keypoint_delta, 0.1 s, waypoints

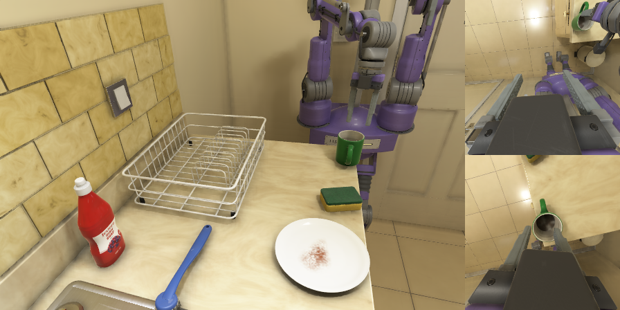R 361 380 788, -10 99 -13, -81 0 58, 44. L 584 124 847, 0 100 0, -96 0 29, 80. Camera 536, -3 52 85, 100 7 0

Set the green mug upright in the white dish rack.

R515506496500500501501500502 L500500500
